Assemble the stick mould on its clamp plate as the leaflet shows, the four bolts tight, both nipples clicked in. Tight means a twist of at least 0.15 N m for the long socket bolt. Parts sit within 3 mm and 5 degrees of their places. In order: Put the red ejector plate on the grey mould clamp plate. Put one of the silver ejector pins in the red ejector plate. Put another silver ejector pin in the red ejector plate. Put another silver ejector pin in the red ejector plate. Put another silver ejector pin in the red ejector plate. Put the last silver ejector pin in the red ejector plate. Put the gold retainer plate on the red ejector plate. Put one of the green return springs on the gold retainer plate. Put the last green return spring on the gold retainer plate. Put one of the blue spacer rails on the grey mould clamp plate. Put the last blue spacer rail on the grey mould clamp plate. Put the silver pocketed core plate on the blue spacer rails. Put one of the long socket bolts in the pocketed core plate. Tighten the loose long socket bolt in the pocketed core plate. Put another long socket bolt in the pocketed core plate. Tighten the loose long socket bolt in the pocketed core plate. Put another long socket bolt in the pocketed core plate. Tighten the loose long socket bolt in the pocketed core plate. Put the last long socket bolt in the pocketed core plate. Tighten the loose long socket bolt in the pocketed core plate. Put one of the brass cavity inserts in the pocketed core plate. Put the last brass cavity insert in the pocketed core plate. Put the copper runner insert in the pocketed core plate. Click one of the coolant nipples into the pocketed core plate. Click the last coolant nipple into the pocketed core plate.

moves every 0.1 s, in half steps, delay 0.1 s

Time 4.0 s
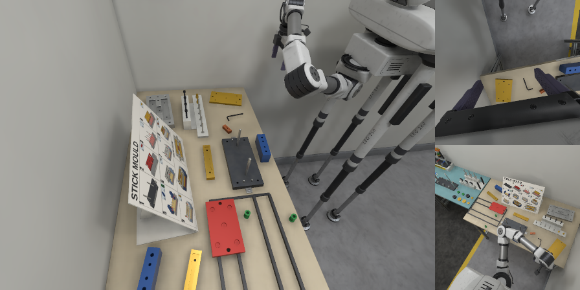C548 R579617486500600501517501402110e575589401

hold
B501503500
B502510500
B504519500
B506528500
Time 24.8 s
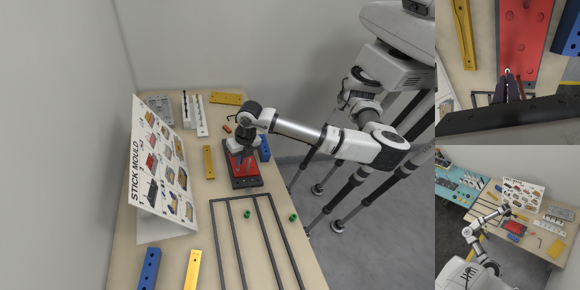C548 R530658369500600499591501541004e616601340

hold
R500504500500500500514
hold
hold
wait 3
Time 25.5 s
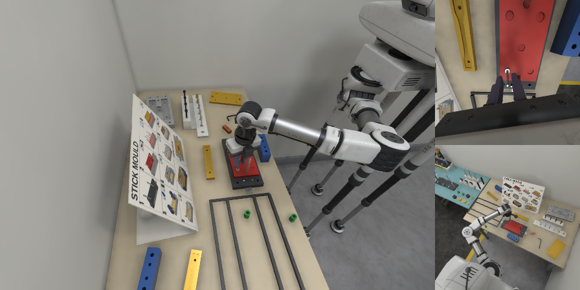C548 R530659369500600499591501541018e616601339

R500486500
R499470502
R499454504
R495448511500502500507
R479454534500504500500
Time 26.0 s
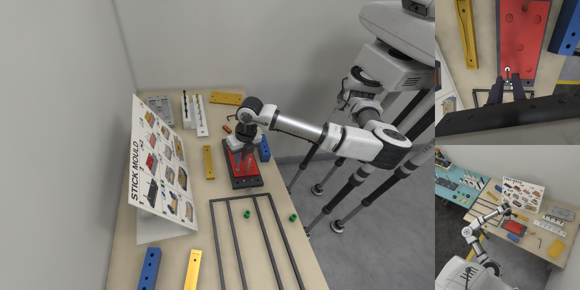C548 R530653370500600499591501541018e616598340

R461466562500508500500
R442482594500510500500
R433492613500512500500
R428500622500514500500
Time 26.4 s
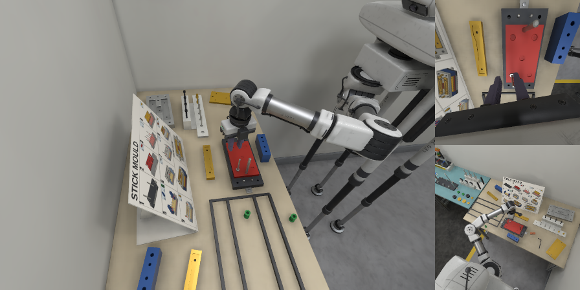C548 R522646384500600500593501536025e602595348

R429504620500514500500
R431502620500514500500
R433500621500512500500
R434502617501512502500
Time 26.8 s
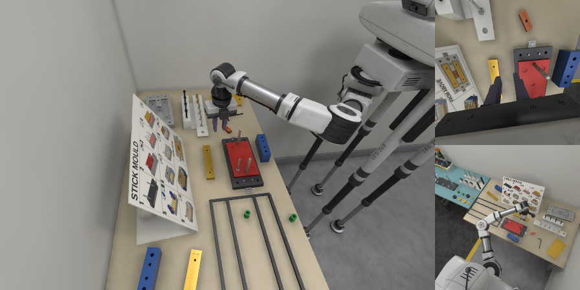C548 R508647408500600499596500527025e582595363

R435506611501512502500
R441510598499512502500
R451516582499510502500
R467528555499506502500
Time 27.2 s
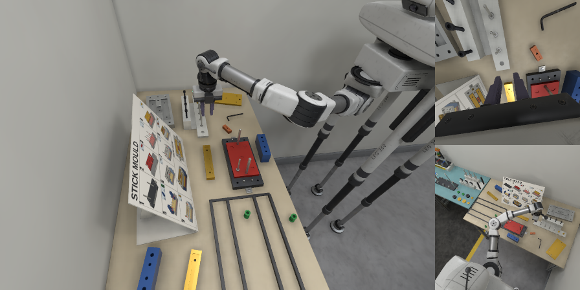C548 R496648429500600499598500519025e569597380

R481536532502504501500
R490534514
R495524505
R498512501499500502500
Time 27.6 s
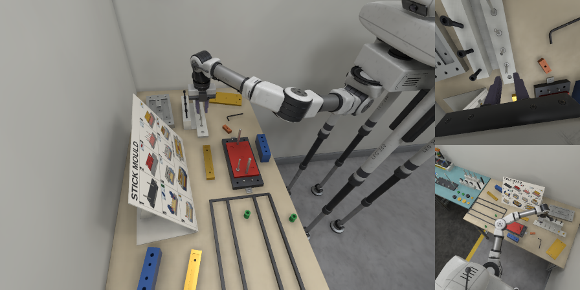C548 R492654436500600500599500516025e566601383

hold
hold
hold
R500510500
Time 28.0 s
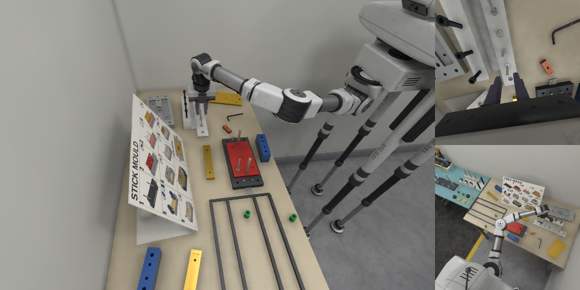C548 R492655436499600500599501516025e566601383

R499520502500502500500
R499534502
R499540502
R500536500
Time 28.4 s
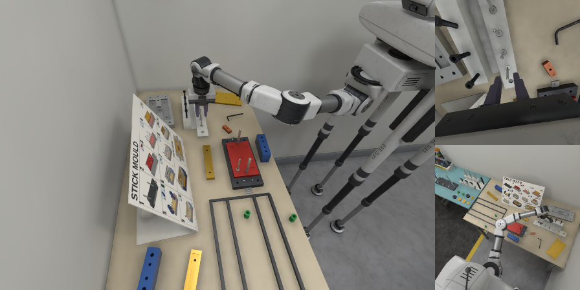C548 R492661436499600500599501515025e566604383

R501524498500500500475
hold
R500504500
hold
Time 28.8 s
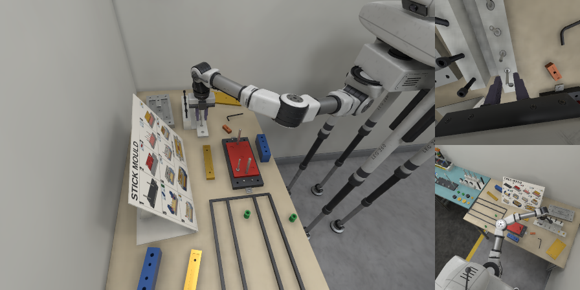C548 R492664436499600500599501515025e565605382

R500502500
hold
hold
hold
R500480500
